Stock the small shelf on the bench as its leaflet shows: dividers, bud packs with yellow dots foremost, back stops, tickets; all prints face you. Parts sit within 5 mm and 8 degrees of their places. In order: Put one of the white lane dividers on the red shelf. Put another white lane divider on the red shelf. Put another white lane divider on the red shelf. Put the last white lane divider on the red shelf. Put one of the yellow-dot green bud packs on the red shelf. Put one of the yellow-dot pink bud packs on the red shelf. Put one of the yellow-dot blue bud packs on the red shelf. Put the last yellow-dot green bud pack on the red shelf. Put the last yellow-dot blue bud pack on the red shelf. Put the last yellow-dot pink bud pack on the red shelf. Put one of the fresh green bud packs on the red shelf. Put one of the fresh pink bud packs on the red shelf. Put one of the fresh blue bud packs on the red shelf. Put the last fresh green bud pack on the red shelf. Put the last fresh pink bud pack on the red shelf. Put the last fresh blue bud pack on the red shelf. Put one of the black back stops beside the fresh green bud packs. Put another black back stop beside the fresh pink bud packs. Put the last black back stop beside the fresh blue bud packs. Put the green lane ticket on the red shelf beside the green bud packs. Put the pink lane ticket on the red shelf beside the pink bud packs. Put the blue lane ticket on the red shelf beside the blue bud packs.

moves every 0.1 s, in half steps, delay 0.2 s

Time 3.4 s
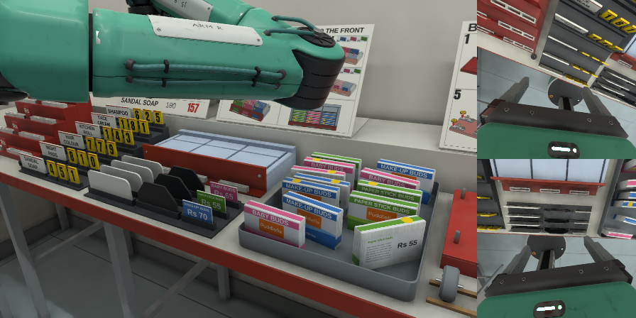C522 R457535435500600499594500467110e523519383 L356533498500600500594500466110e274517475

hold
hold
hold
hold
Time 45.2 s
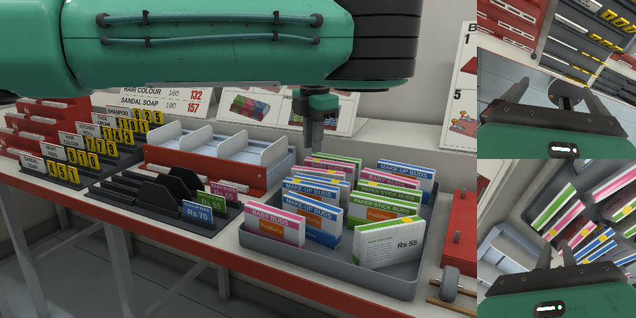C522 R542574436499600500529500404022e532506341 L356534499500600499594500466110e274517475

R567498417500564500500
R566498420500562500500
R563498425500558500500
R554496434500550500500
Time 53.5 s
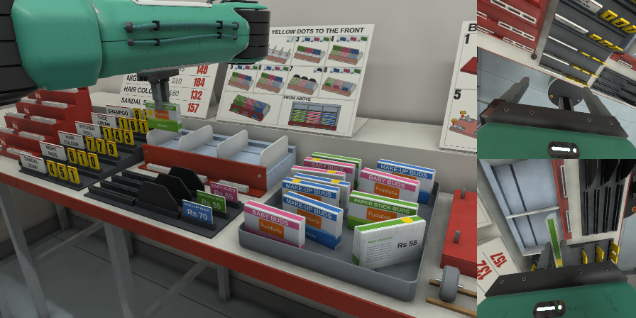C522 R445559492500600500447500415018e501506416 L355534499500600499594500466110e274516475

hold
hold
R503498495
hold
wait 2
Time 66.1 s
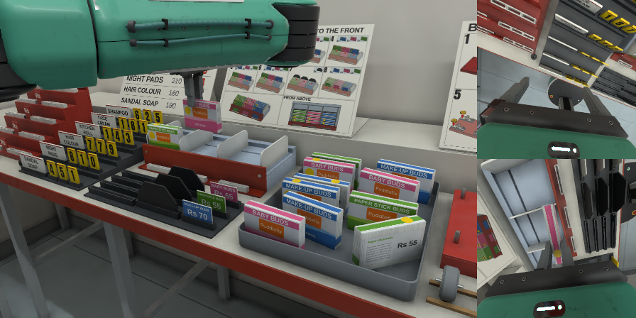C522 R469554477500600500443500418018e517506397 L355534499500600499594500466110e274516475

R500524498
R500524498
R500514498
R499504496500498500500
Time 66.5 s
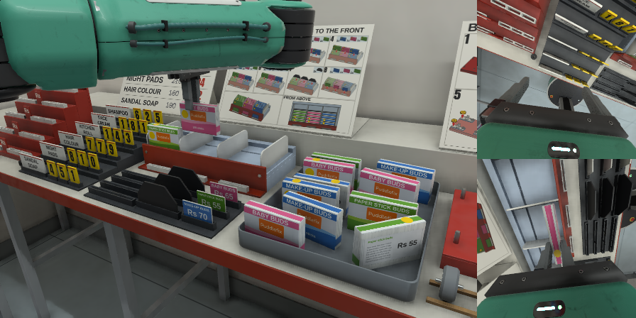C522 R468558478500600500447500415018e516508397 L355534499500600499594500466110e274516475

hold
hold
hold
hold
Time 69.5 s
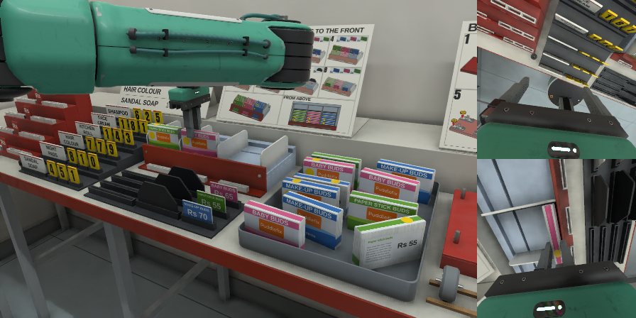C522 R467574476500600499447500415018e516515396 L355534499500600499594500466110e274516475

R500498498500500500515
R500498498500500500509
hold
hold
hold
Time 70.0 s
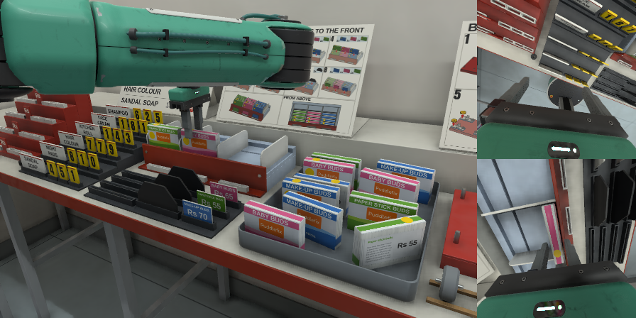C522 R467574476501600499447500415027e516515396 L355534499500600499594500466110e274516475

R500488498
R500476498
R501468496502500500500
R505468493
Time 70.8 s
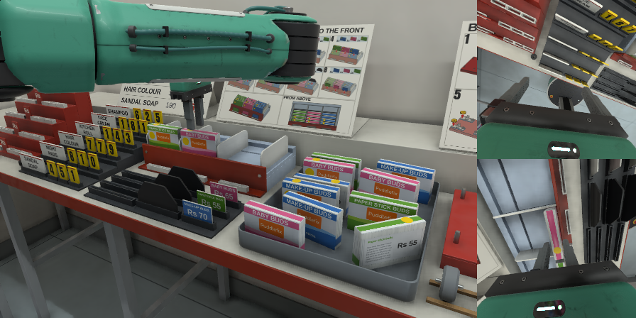C522 R471568472501600500447501415027e519512391 L355534499500600499594500466110e274516475

R579498425500498500500
R581498425
R581498425
R580500427
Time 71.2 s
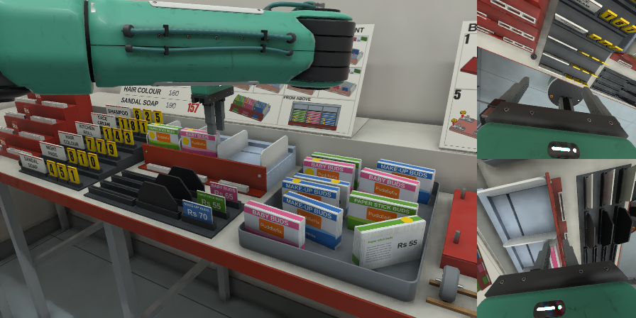C522 R487568458500600500448501415027e527511373 L355534499500600499594500466110e274516475

R580498427
R580498427
R578498428500498500500
R576498428
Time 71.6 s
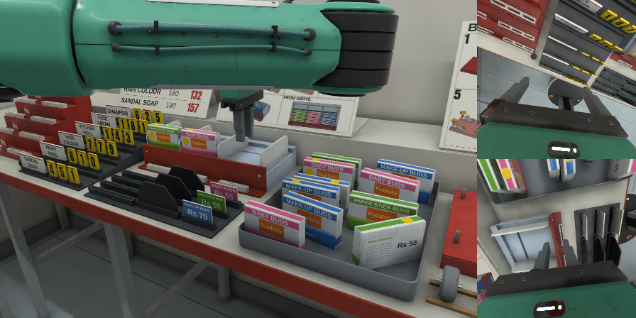C522 R505568443500600500447500415027e532509352 L355534499500600499594500466110e274516475

R569498436
R557500446
R540504464
R524510477
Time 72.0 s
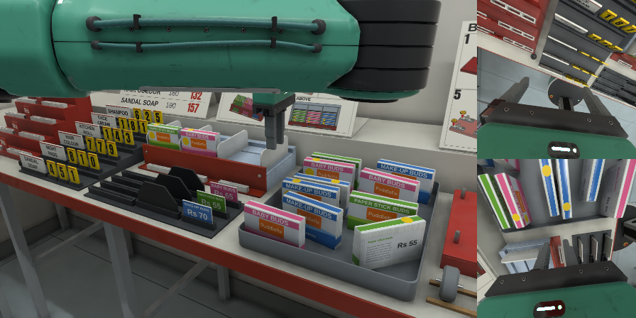C522 R519568429500600500448500414027e532507336 L356533498500600500594500466110e274516475

R510532488
R503552495e501502506
R498548500
R498530500
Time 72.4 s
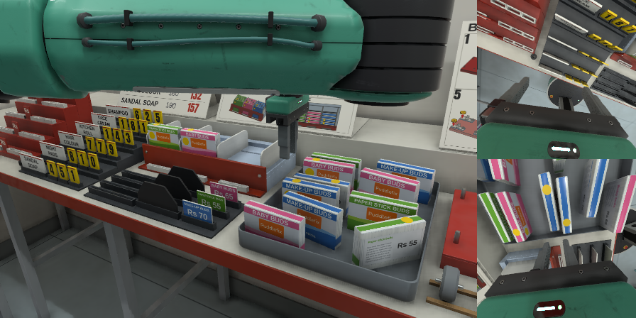C522 R523575426500600500448500414027e532507333 L356534499500600500594500466110e274516475

R498514498
hold
hold
R498498498
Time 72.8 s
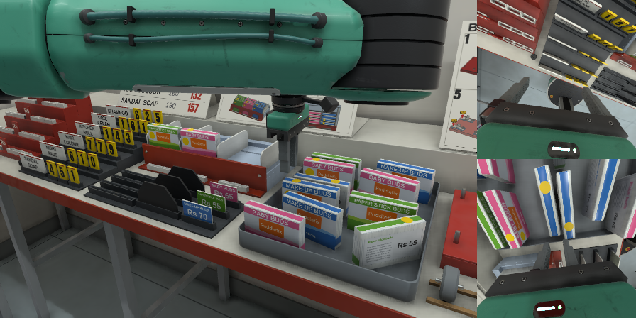C522 R523579426500600500448500414027e532507334 L356534499500600500594500466110e274516475

hold
hold
hold
R496496499
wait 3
R498498498500500500473
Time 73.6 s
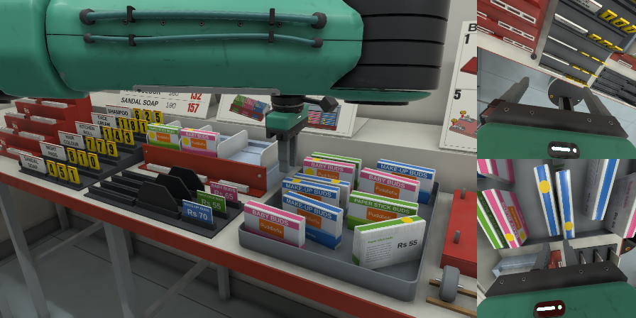C522 R523579426500600500448500414027e532507334 L356534499500600499594500466110e274516475

hold
hold
hold
hold
hold
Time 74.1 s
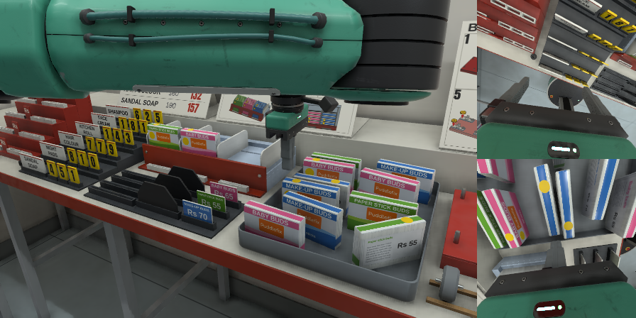C522 R523579426500600500448500414000e532507334 L356534499500600499594500466110e274516475

R500504500
R502514500
R500526500
R498534498
R498532498
R500526498
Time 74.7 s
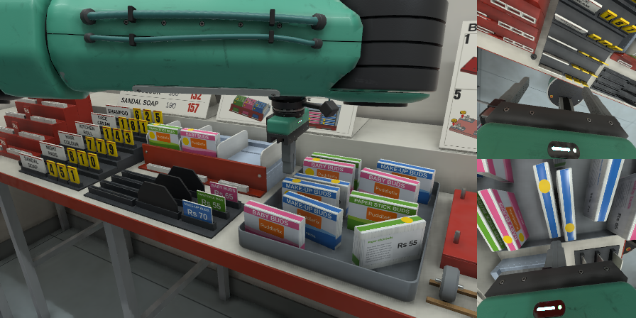C522 R523583427500600500448500414000e532509335 L356534499500600500594500466110e274516475

R507514495
R516504489
R521498484
R521496484
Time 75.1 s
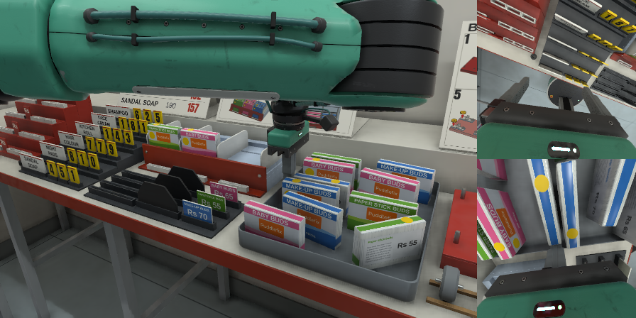C522 R524589426500600500448500414000e532509335 L356534499500600499594500466110e274516475

R521496484
R522498486
R522498486
R522498486
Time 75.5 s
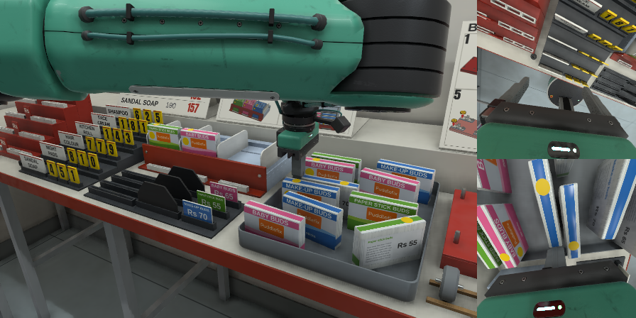C522 R529588423500600500448500414000e532508332 L356534499500600500594500466110e274516475

R519498484
R518498486
R511496492
hold
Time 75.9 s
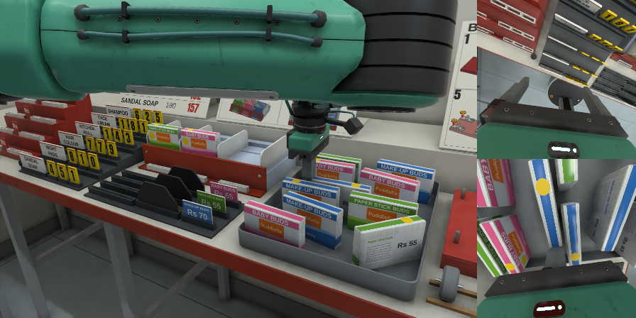C522 R534589420500600500448500414000e531508329 L356534499500600499594500466110e274516475

R496490501
R494480501
R494466499
R493458497
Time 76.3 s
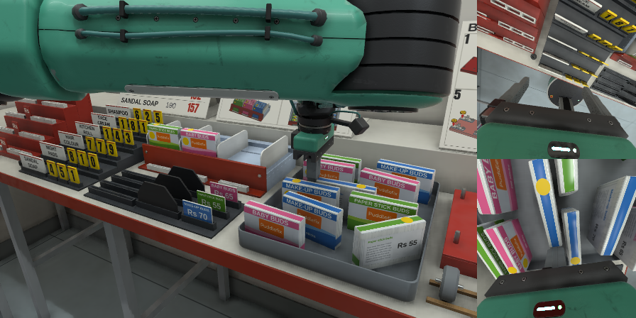C522 R535588420500600500448500414000e531507329 L356534499500600499594500466110e274516475

R490462492
R487474484
R479486478500502500500
R474496472
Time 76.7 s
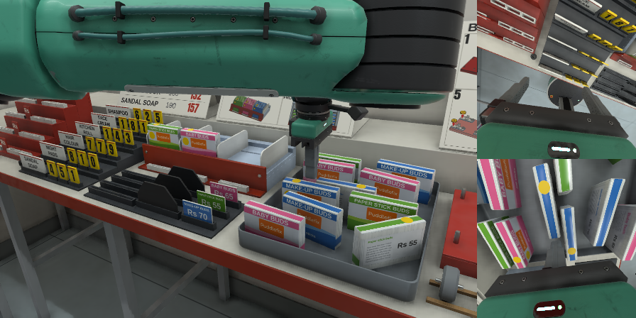C522 R534580419500600500448500414000e531506326 L356534499500600499594500466110e274516475

R479500478500502500500
R487500486
hold
hold
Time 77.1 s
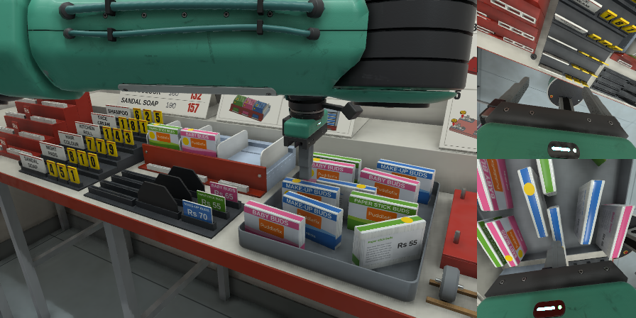C522 R530580414500600500447500415000e530505322 L356533498500600500594500466110e274516475

R498498498
hold
R498498498500500500538
R498498498
hold
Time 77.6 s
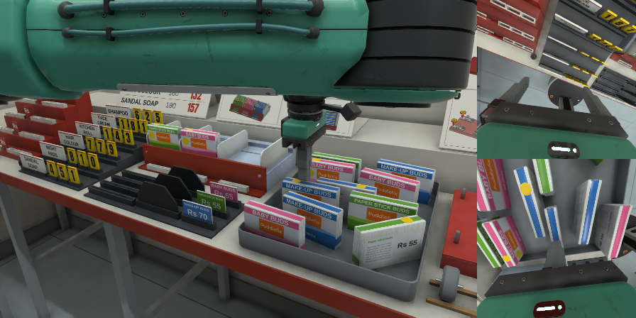C522 R529580414500600500447500415000e530505322 L356534499500600499594500466110e274516475

hold
hold
hold
R498500498
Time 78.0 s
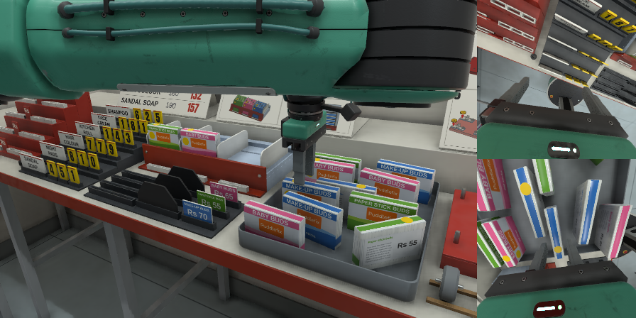C522 R529580414500600500447500415038e530505322 L356534499500600500594500466110e274516475

R497504496500502498500
R497514496
R498522498500500500500
R498522498
R498518498
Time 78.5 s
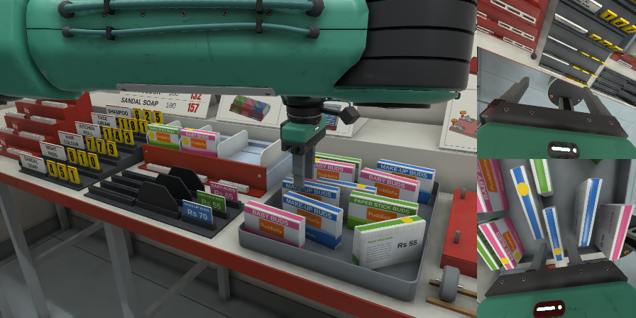C522 R529583413500600500446500416038e530505322 L356534499500600500594500466110e274516475

R498510500
hold
hold
hold
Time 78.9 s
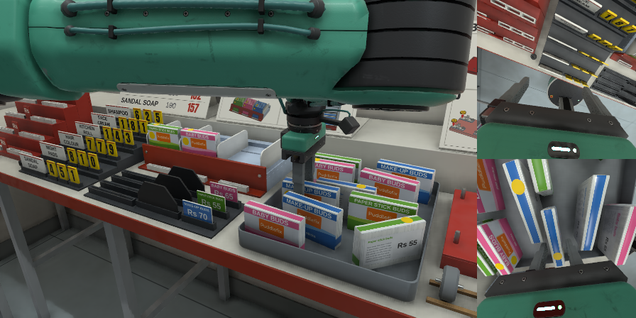C522 R529586414500600500447500415038e530506323 L356534499500600500594500466110e274516475

R498496498500500500477
hold
hold
hold
R498490498
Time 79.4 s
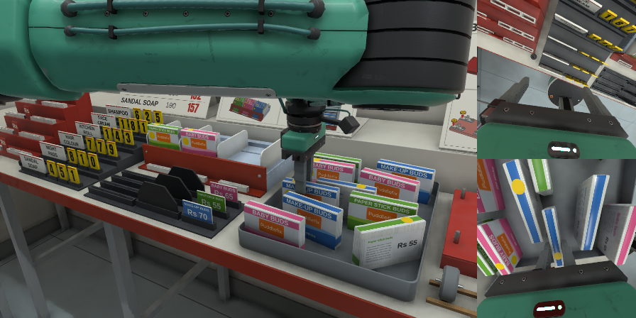C522 R529586413500600500447500415019e530506323 L356534499500600500594500466110e274516475

R498476498
R498450498500500500496
R498422498
R496402501
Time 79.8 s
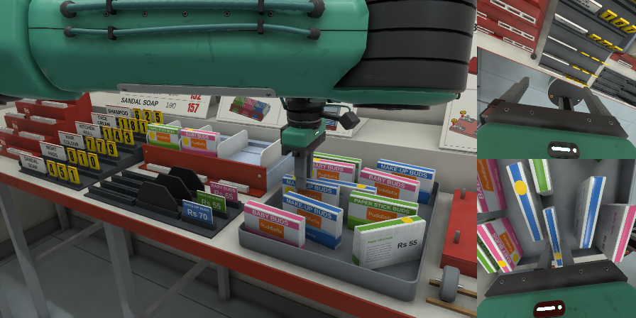C522 R529581414500600500447500415018e530505322 L356534499500600499594500466110e274516475

R491398504
R480406522
R463422548
R446446570e514502581
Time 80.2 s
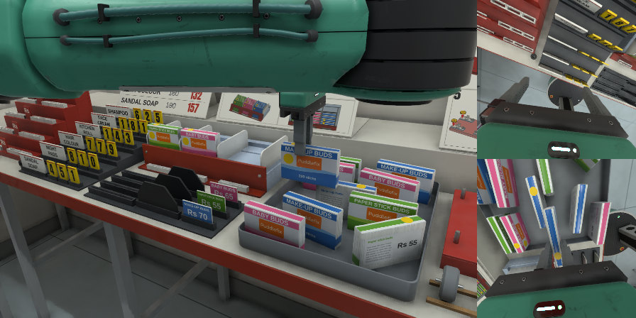C522 R528561416500600500446500416018e530503322 L356533498500600500594500466110e274516475

R439474583e513500595
R434490588
R434498588
R434498588
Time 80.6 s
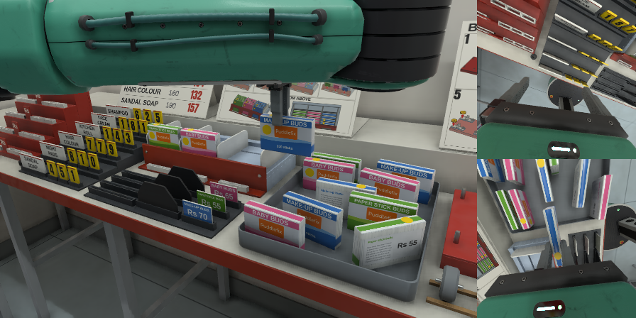C522 R516554432500600499446499416018e532504341 L356534499500600499594500466110e274516475

R434498588
R439496581
R447496572
R458498555
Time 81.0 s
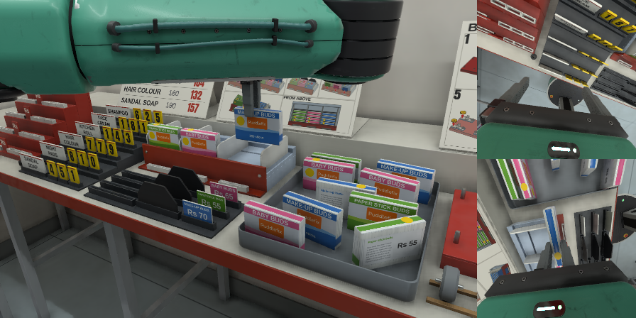C522 R502554451500600499446499416018e531506362 L356534499500600500594500466110e274516475

R472498534
R485502517
R495512505
R498522500
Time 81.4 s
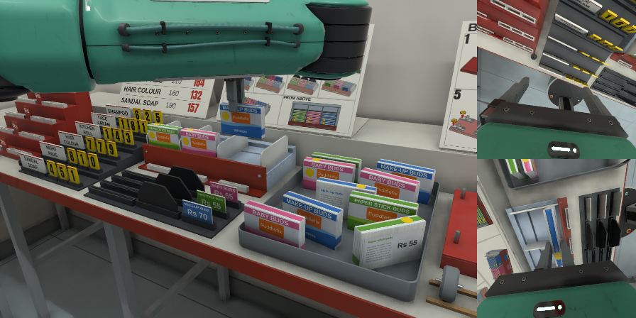C522 R496554460500600500446500416018e528507372 L355534499500600499594500466110e274516475

R500526498
R498518498
R497508496
hold
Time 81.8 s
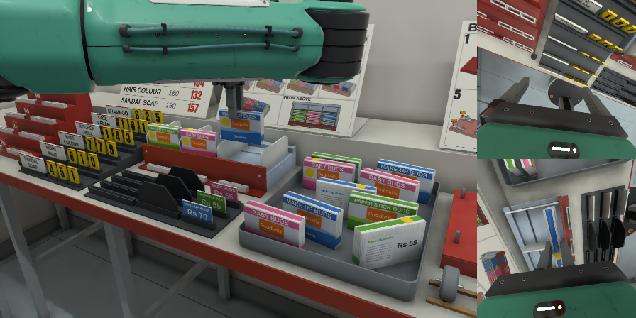C522 R496559460500600500446500416018e528509372 L355534499500600499594500466110e274516475

hold
hold
hold
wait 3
R500512498500498500500
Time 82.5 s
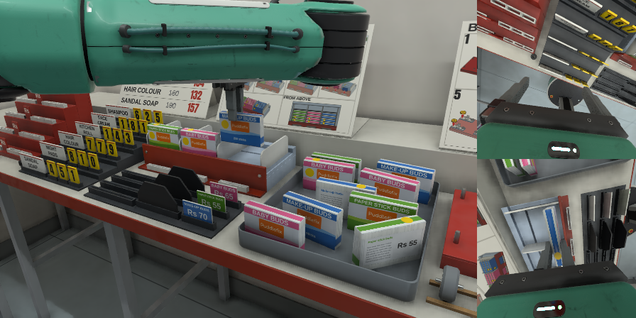C522 R496559460500600500446500416018e528509372 L355534499500600499594500466110e274516475

R499528496
R499540494
R497544494
R497540494
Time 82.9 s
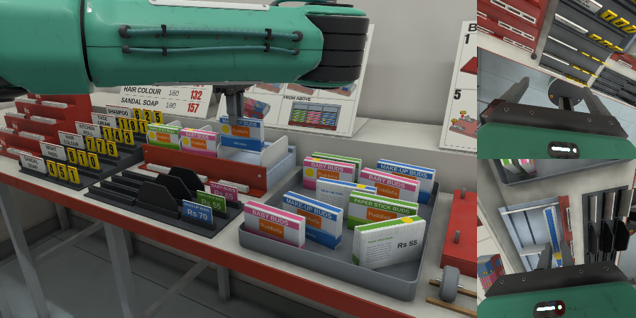C522 R496565460500600500447500415018e528511372 L355534499500600499594500466110e274516475

R497534494
R497524494
R495516495e500502500
R497510496e499498504
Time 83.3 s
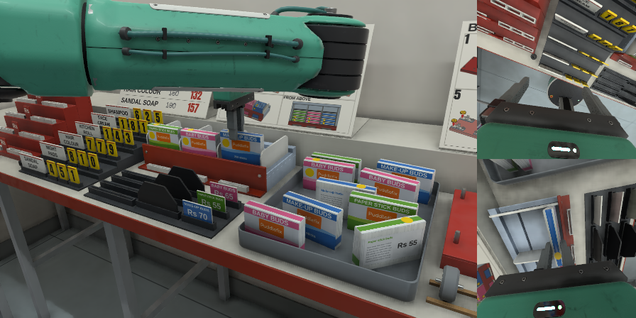C522 R495573459500600500447500415018e528514371 L355534499500600499594500466110e274516475

R499506496
hold
R498502498
hold
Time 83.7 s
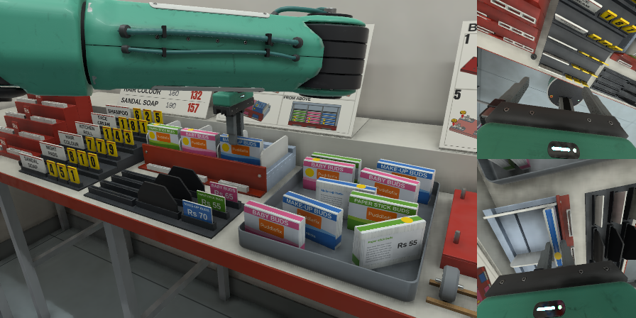C522 R495574459500600500447500415018e528513371 L355534499500600500594500466110e274516475

hold
R500498498
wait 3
R498498498500500500515
R498498498500500500509
hold
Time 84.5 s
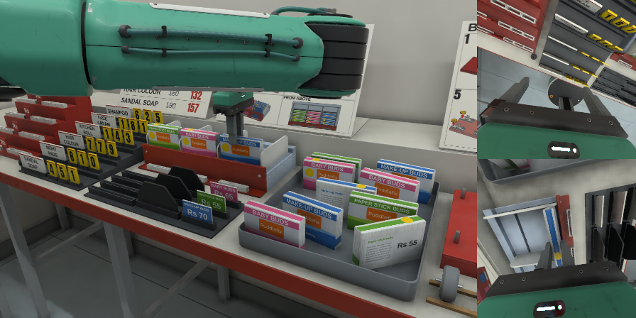C522 R495574459500600500447500415024e528513371 L355534499500600499594500466110e274516475

R500498498
R500492498
R500480498
R499468496
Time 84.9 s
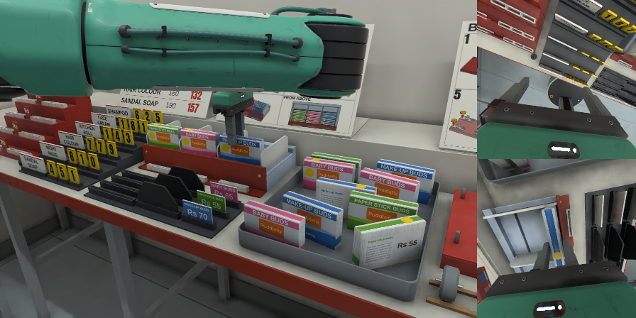C522 R495574459500600500447500415027e528513371 L355534499500600499594500466110e274516475

R500468492502504500500
R509474482502512500500
R527486460500530500500
R543494439500548500500
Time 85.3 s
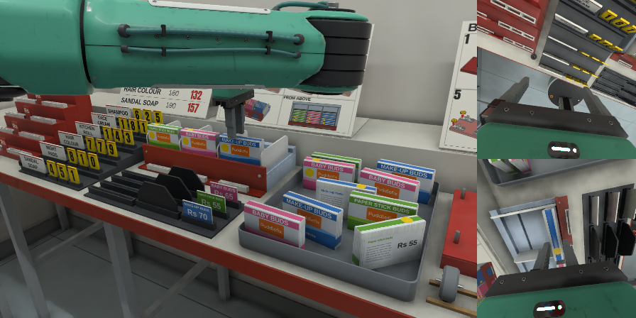C522 R496568457500600500444501417027e529511369 L355534499500600499594500466110e274516475

R558498419500562502500
R562498410500568502500
R563498406500572500500
R563500406498574500500
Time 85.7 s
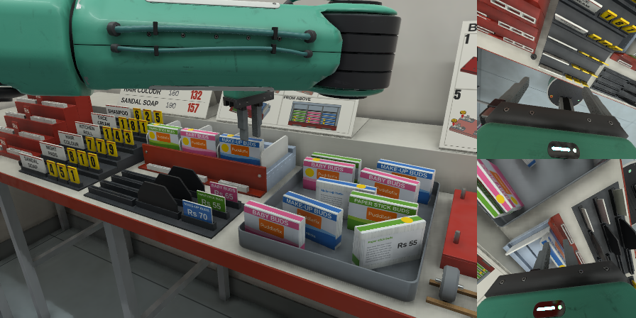C522 R507568442500600501415500447027e532510351 L356534499500600499594500466110e274516475

R565498406498574500500
R565498406500572500500
R565498406500572500500
R565498406500572502500
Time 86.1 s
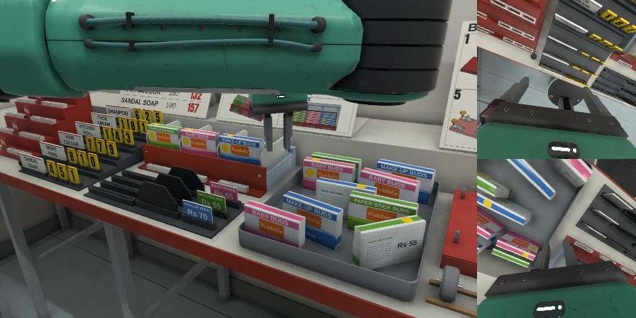C522 R521568422500600500400500499027e531506329 L356534499500600499594500466110e274516475

R565498408500572502500
R565498406500572500500
R563498406500572500500
R563498406500572500500e472480430
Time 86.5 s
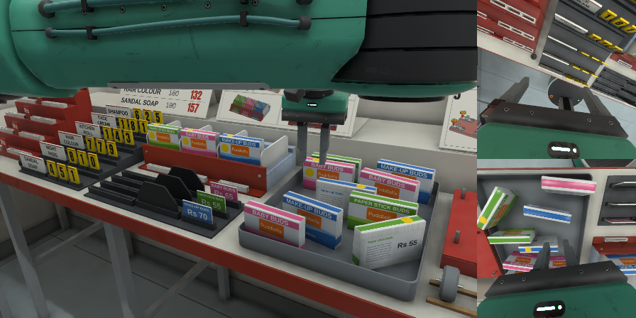C522 R536568402500600501413499550027e527500309 L356534499500600499594500466110e274516475

R563498408498572500500e472484438
R560498413498568500500e474486448
R554498420500562500500e475486456
R543500437500550500500e482490469
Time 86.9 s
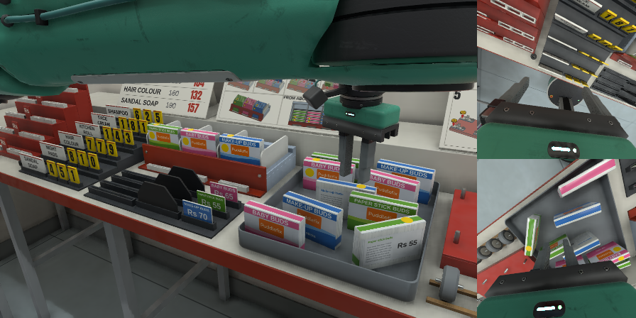C522 R549568383500600500451500587027e520496295 L356534498500600500594500466110e274516475

R528504456500534500500e491498485
R515518475500520500500
R506542491
R502556498
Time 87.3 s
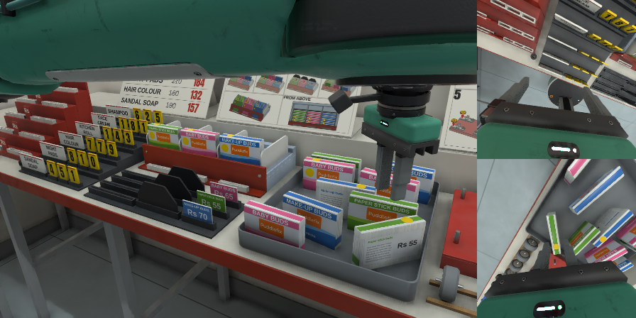C522 R557570373500600501476499597027e517494290 L356533498500600500594500466110e274516475

R498544498500500498500
R498524498
R496508499
R498500498
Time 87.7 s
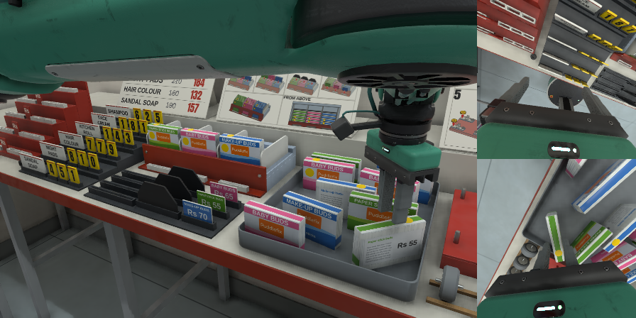C522 R557579373500600500477500597027e518494292 L356534499500600499594500466110e274516475

hold
hold
R498496500500500500511
hold
hold
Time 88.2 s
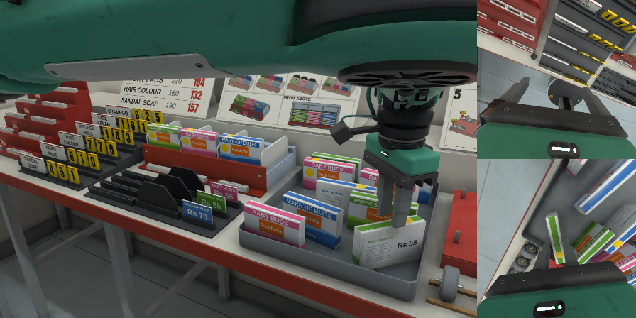C522 R557580373500600500477500597027e518494292 L356534499500600500594500466110e274516475

R498498498
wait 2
R498502498
R496506501
R496514501
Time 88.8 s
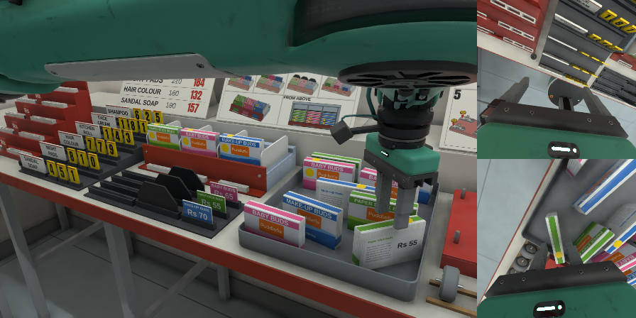C522 R557580373500600500477500597038e519494292 L356534499500600500594500466110e274516475

R498522498
R498524498
R498520498
hold
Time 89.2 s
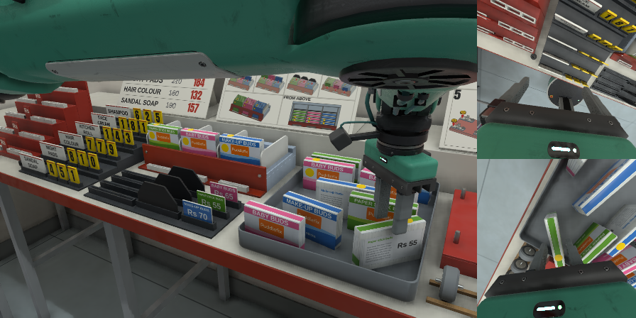C522 R557584373500600500477500597038e519495294 L356534499500600500594500466110e274516475

R498500498500500500500
hold
hold
R498498498500500500477
hold
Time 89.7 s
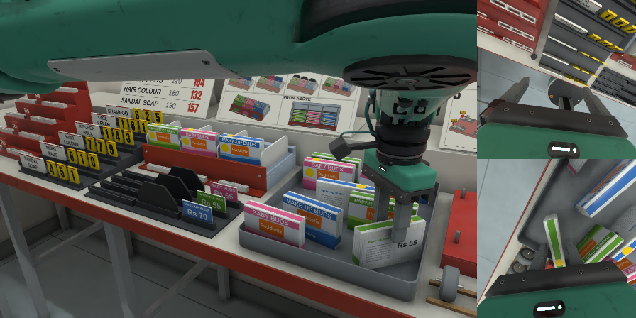C522 R557586373500600500477500597038e520495294 L356534499500600500594500466110e274516475

hold
hold
R498490500
R498474500
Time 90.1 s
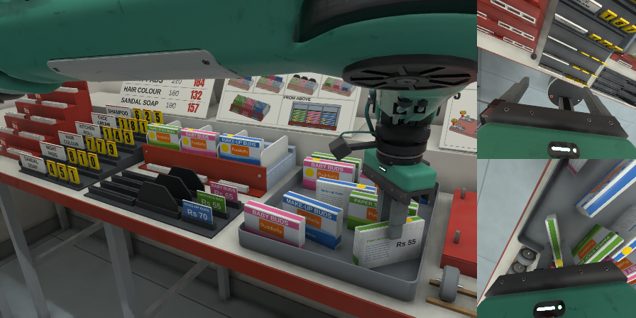C522 R557586373500600500477500597018e520495294 L356534499500600500594500466110e274516475

R498446498500500500496
R496418499500498500500
R484400511500492500500e494504489
R469394530500484500500e500510498
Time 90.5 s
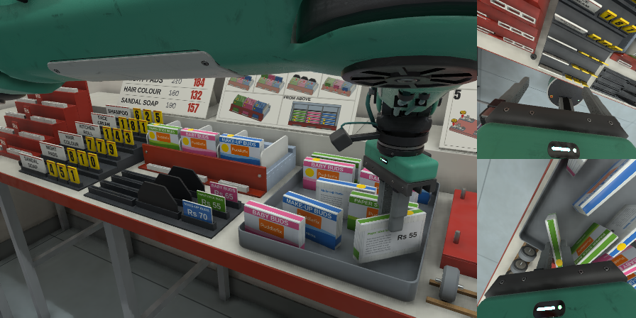C522 R557579373500600500477500597018e518494292 L356534499500600499594500466110e274516475

R454402554502472502500
R437414574502462502500
R427438586502454502500
R424466588504452501500
